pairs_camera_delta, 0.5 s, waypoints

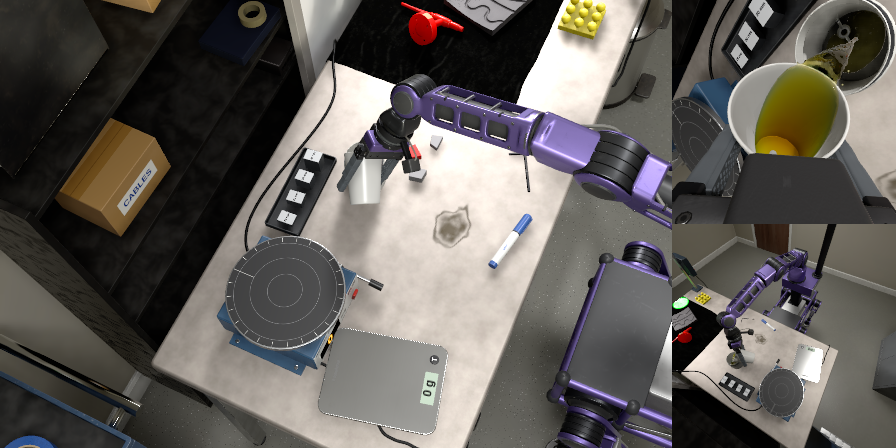R 46 -77 1556, -37 59 71, 87 -4 49, 67. Camera 1461, -10 -45 -89

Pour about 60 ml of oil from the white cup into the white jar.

position x=+0 y=-1 z=-2 rotation rx=-4.2 ry=+0.3 rz=+0.3 grip=-4
